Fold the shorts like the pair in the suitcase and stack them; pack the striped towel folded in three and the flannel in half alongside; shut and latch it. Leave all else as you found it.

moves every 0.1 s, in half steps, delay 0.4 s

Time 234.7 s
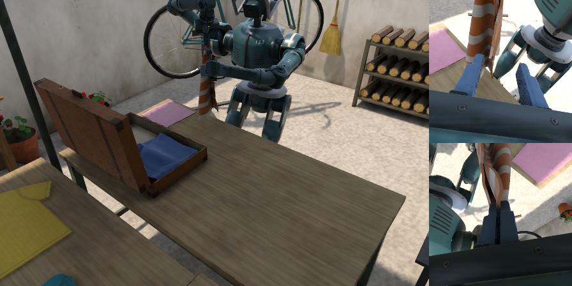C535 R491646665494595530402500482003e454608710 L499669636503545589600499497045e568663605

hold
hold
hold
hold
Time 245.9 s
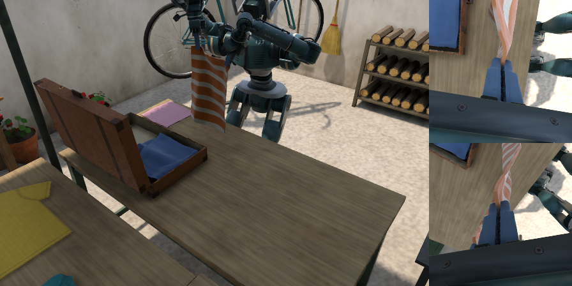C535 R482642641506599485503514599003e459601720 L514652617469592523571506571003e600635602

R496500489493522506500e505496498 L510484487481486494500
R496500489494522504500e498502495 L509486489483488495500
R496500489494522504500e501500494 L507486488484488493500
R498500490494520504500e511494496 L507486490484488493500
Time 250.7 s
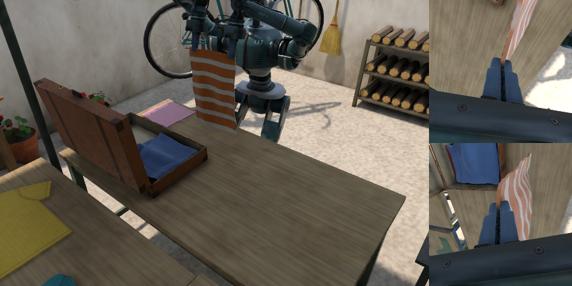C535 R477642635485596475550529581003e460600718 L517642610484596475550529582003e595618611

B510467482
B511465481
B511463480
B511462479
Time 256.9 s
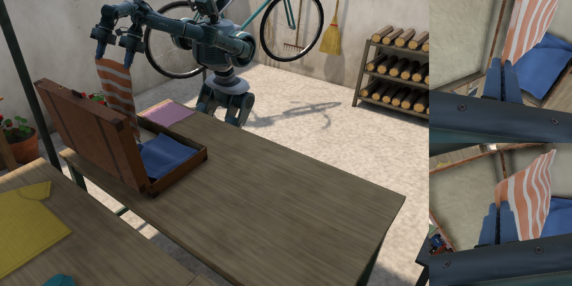C535 R365652640470586459552551569003e401617734 L402652611469586459552551568003e493625636

R492508494 L496508489
R493504497499500502500
L502500496
L502500496
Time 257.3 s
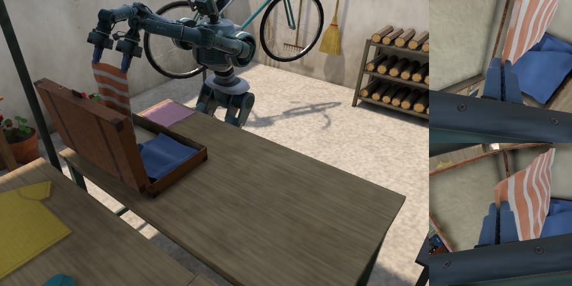C535 R362656636470586458551552569003e400620730 L400655608469586459551552568003e490628636

hold
hold
hold
hold
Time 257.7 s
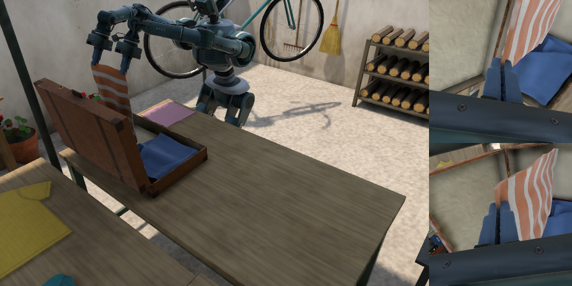C535 R361657635470585458551552569003e400622729 L399656608469585458551552568003e489629637

hold
hold
hold
hold
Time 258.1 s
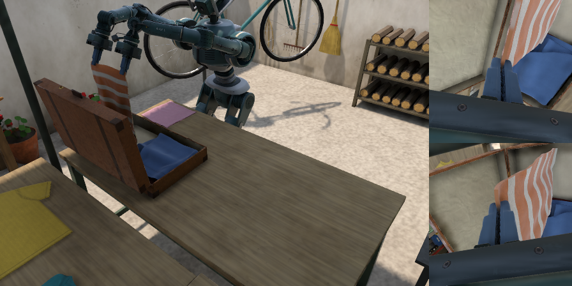C535 R361657635470585458551552569003e400622729 L399657607469585458551552568003e489629637

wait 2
R497504503 L502504496
R494508504 L501510498
R492514503499502502500 L501516498
R494518504 L501518498500498500500
R495522507 L503520499
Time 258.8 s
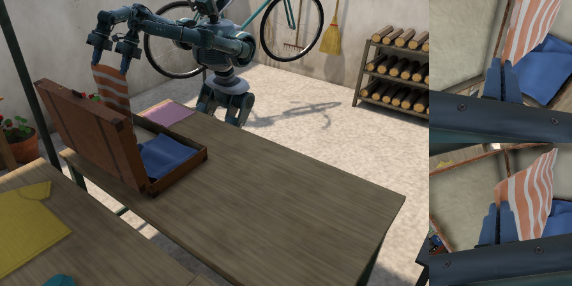C535 R361657635470585458551552569003e400622729 L399657607469585458551552568003e489629637

R498522510502502501500 L504522502
R502520512 L508522506501498498500
R506516516502502501500 L514518508503498499500
R513512521503502499500 L519514512503500499500
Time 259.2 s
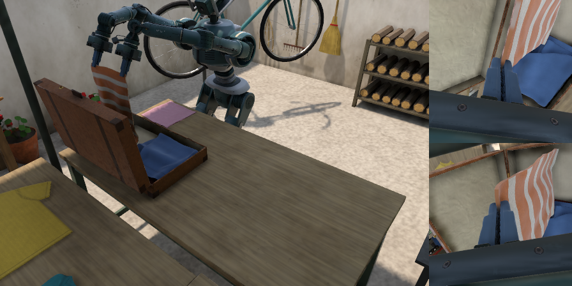C535 R361659636469585458551552568003e399622730 L398659608469585458551552568003e489630636

R516512524505502498500e500484520 L521512518503500497500
R517512525 L522512519504500495500
R517512525503502497500 L524514519
R518514523503502497500 L523514517503500497500
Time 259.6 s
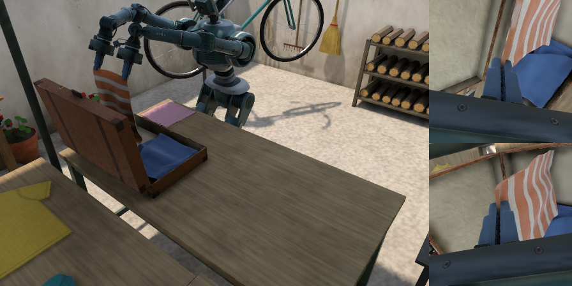C535 R362664638469586459551551569003e398622733 L399664610469586459551551569003e491631633

R516516522505502498500 L521516516504500495500
R516516522505502498500 L521518516504498495500e514496493
R516516522505502498500 L521518516504498495500
R515516520505502498500 L521516516503500497500
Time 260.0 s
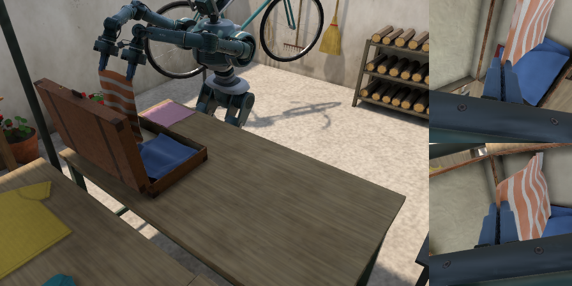C535 R366667643471587461553549569003e397619738 L404667614470587462553548570003e494631630

R515518520505502498500 L520518513503500497500
R515520520503502497500 L520520513504500495500
R515520522503502497500 L520520515504500495500
R513520521 L520520515503500497500
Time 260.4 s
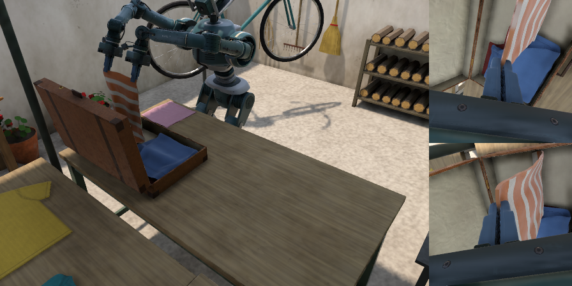C535 R370670647472589464555545571003e396618741 L407670618472589464554545571003e497631628

R515520520505502498500 L518520514503500497500
R515520520 L518522514504500495500
R514520519503502497500 L520522515
R514520519503502497500 L520522515503500497500
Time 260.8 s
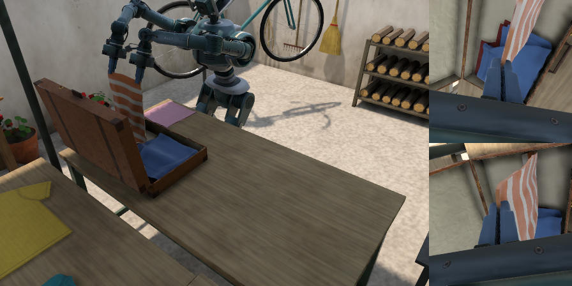C535 R374674651474591467556542571003e396618744 L411674622474591467556542572003e500632626

R514522519505502498500 L518522514504500495500
R514522519505502498500e490512509 L519522512
R514522519e487514510 L518522514503498497500
R514524519503500497500 L518524514504500495500
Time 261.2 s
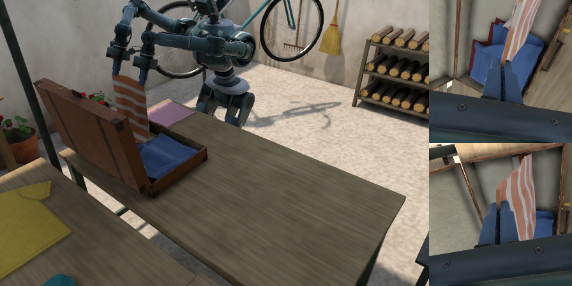C535 R377679655475592469557540572003e395618746 L414679625475592469557539572003e502634624

R514524517505502498500 L518524514504500495500
R514524517505502498500 L517526512504500495500
R514524519505502498500 L517526512e506502496
R512526518503500497500 L516526513503500497500
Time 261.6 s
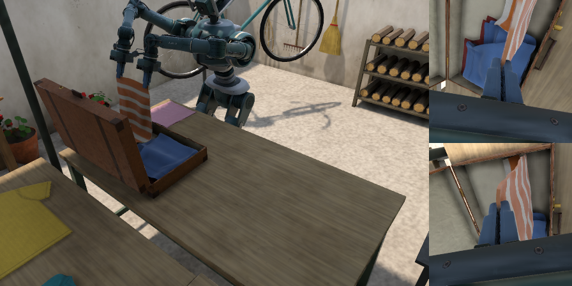C535 R381683658477593471558537572003e393619748 L418683629477593472558537573003e503635623

R513526516503502497500 L516524513503500497500
R511522516503502497500 L515522511504500495500
R508518512 L513518510
R504514511503500499500 L510514507
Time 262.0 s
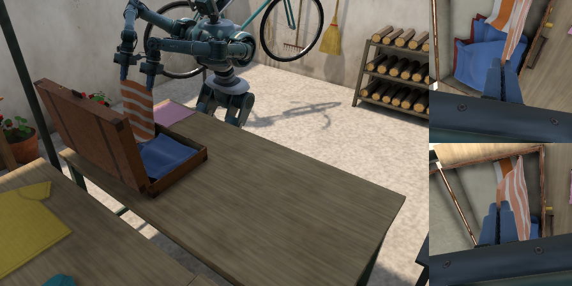C535 R384688662478594474560534573003e392620749 L421688632479594474559533574003e504637622

R503512508 L507512503501500498500
R502508505503502499500
hold
L503500499501498498500
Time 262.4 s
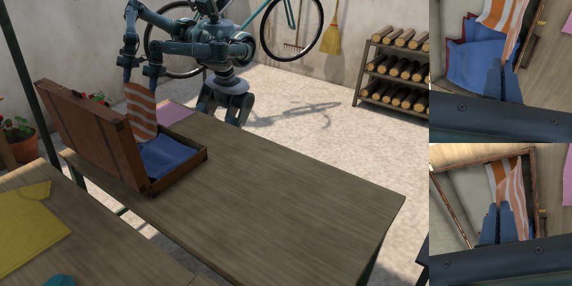C535 R387693664480595475560532573003e391621750 L423693635480595476560531574003e505638621

R497500501502500501500
hold
hold
hold
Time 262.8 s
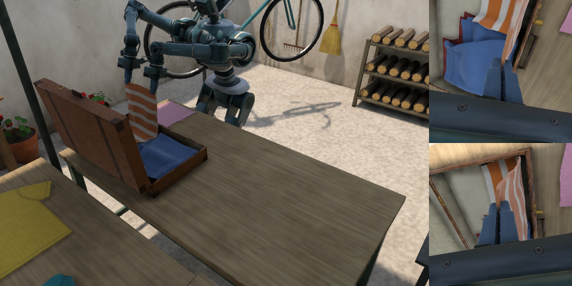C535 R387694665481595477561530573003e391621750 L424694635480595477560530574003e505639620

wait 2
R496500498 L501502494
R493500495 L498502490
R489500491 L493502486501500498500
R486500487 L488502482
R482502481 L485502478
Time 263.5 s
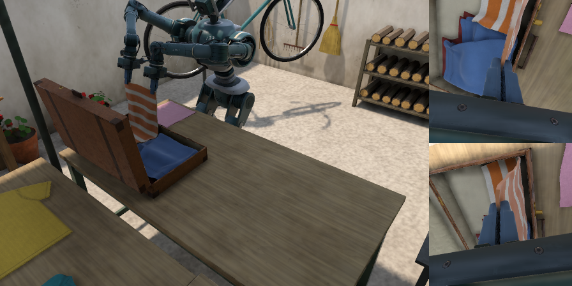C535 R387694665481595477561530573003e391621750 L424694635481595477560530574003e505639620

R481504479 L484504476499502497500
R479504478 L483506473
R481504479500502500500 L483506473
R481506479 L485506474
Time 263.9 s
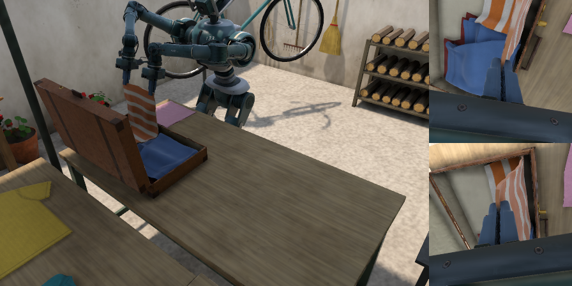C535 R385694663481595477561530574003e391622748 L422694632481596477560530574003e504640621

R480506480 L484508476
R482510481 L484512476500500500500
R482512481 L484514476
R482516481e505508478 L486516477498500499500
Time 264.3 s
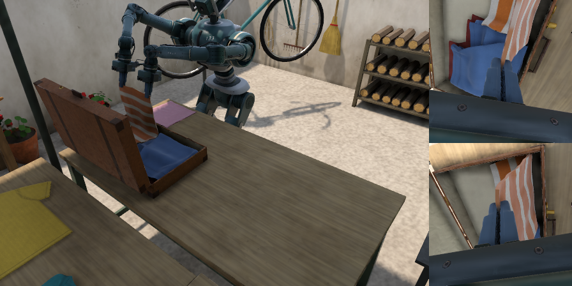C535 R381695658481595477561530573003e391625744 L418695627481596477561529573003e502641621

R481518483 L487518479
R483520484499502502500 L487522479
R483522484 L487524479500500500500e489508504
R481522483 L487524479
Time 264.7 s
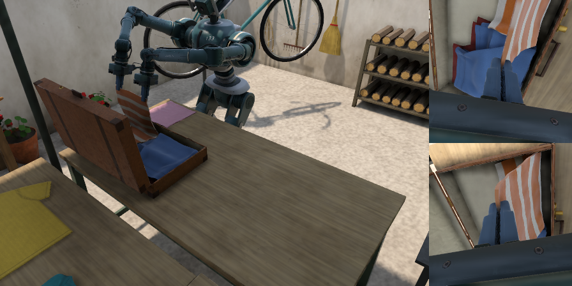C535 R378698653481595477561530573003e391628740 L414698623481596478561530573003e499644622

R483524484 L487522479497500501500
R483524484499502502500 L487524479
R483524484 L487524479
R483522484499502502500 L487524479497500501500
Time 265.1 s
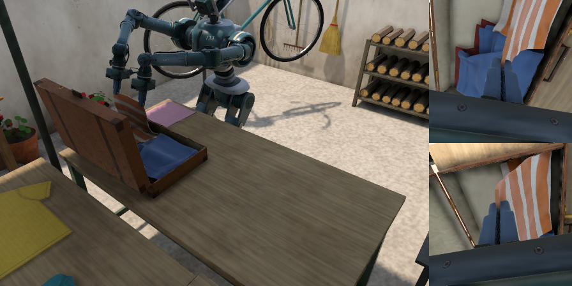C535 R375702650480595476561531573003e392630736 L411702619480595477562530573003e497646623

R483522484498500504500 L487524479
R483520484497500503500 L487524479497500501500
R483522484 L487522479497500501500
R481522483498502504500 L489522480497500501500
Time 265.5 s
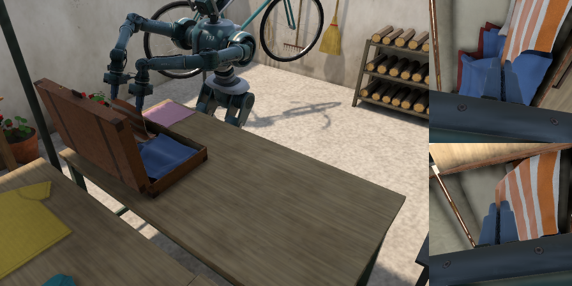C535 R372707646480595476562531572003e392634732 L407707615480595476562531572003e494649624

R483522484498502504500 L489522480497500501500
R483520484498500504500 L487522479497500501500
R482522486497500503500 L487524479497498501500
R480522485 L487524479495498502500
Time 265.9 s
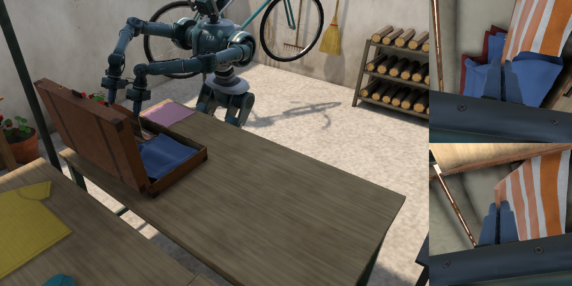C535 R368712642479594474561533572003e392639728 L404712611478594475561534571003e492653625

R481522483498502504500 L489524480
R483522484498502504500 L490524478497500501500
R483524484498500504500 L490524478497500501500
R482524486497500503500 L489524480497500501500
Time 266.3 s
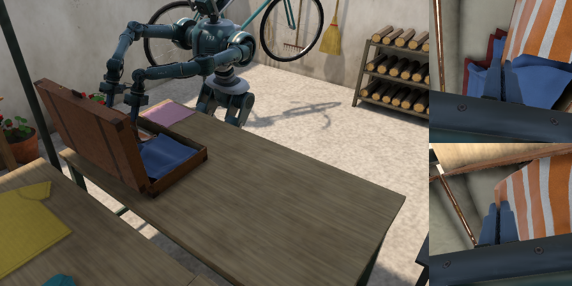C535 R365717639477593472561536571003e393643725 L401717608477593473561536571003e489656627

R482522486 L489524480495500502500
R483520488498502504500 L490520483
R487516490 L494518484497498501500
R490512493 L495512487
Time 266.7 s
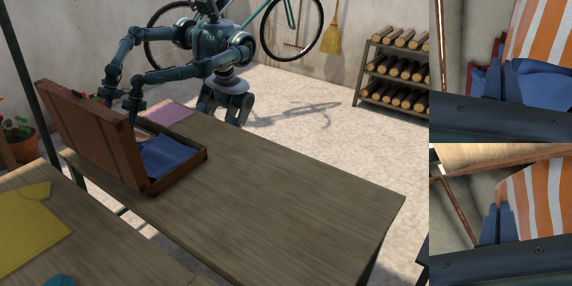C535 R362721635475592471560538571003e394649721 L398722604475593472560538570003e486660629

R491508496499500502500 L498510490
hold
L502502495
R496500500
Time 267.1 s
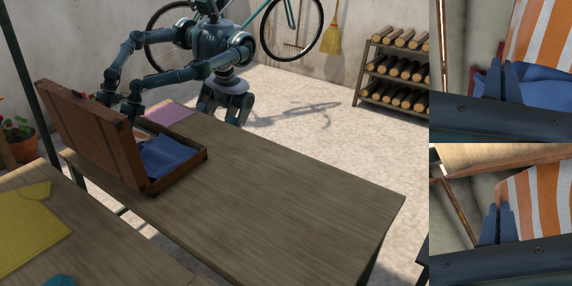C535 R360725632474592470560540570003e396654718 L396726601474592470560540570003e484664632

hold
hold
hold
R499498506 L506500501
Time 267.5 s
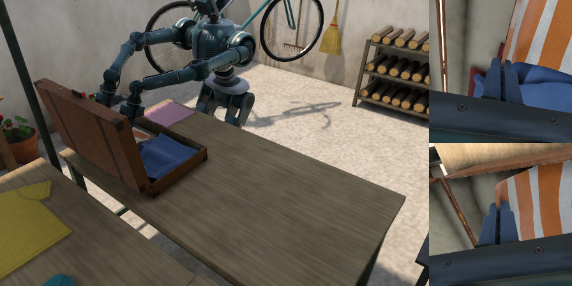C535 R359726632474592469559540570003e396655717 L395727601474592470560540570003e483665633

R502498510 L509500504
R505500513 L515500506
R508502517500502500500 L518502510498500499500e521486481
R513504521e483492523 L520502513
R516502524499502502500 L522502519
